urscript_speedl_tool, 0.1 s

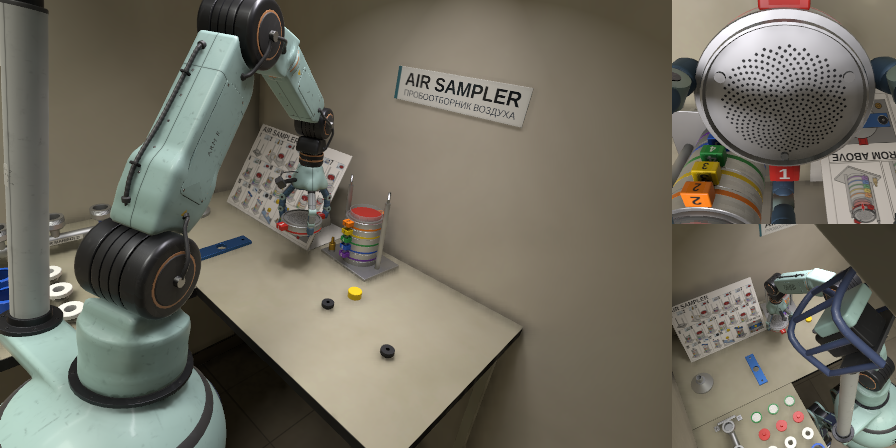R -32 450 950, 0 100 0, -22 0 98, 111, tips 0 -64 147, 56 32 147, -54 31 148. Base. Camera 586, 4 43 90, 99 -10 0

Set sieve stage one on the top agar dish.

speedl(in_tool([-0.153, -0.087, -0.163, 0.03, 0.00, 0.07]), a=5)
rq_move(83)
set_thumb([0.000, 0.000, 0.000])
set_index([0.000, 0.000, 0.000])
set_middle([0.000, 0.000, 0.000])
set_base([0.000, 0.000, 0.00])
